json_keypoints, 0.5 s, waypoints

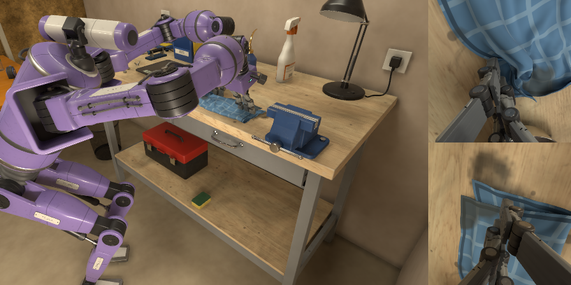R 690 28 925, 24 24 -94, -68 -65 -34, 0. L 589 183 925, -10 -10 -99, -77 -63 14, 0. Camera 517 -917 1397, 5 83 -55, 100 -6 0
{"right": {"points": [661.0, -0.7, 1037.5, 696.9, 34.3, 928.0, 683.4, 21.2, 921.2]}, "left": {"points": [601.5, 194.4, 1043.9, 581.5, 176.7, 926.5, 596.8, 189.2, 923.7]}}

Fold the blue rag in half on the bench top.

{"right": {"points": [661.1, -0.4, 1030.9, 697.1, 34.8, 921.6, 683.5, 21.7, 914.7]}, "left": {"points": [601.4, 194.6, 1038.4, 581.3, 176.6, 921.0, 596.9, 189.4, 918.1]}}
